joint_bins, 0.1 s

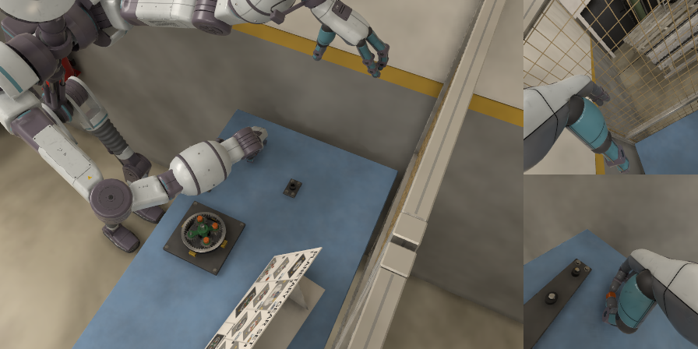R joints 91 11 -84 81 92 -57 -40, 647 242 5, 0 1 -100, -21 98 1, 3, tips 24 40 133, 27 72 135, 9 54 90. L joints 127 8 -35 42 22 -100 15, 952 188 667, 7 17 -98, -98 -15 -10, 119, tips 21 14 152, 30 -130 154, 6 -130 154. Torso joints 482. Camera 1253 -597 1458, -31 45 -84, 83 56 -1

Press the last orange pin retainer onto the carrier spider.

131 129 127 130 130 128 130 0 128 129 128 129 127 128 128 129 126 128 128 128 128 128 128 128 255 128 128 128 128 128 128 128 128 128 128
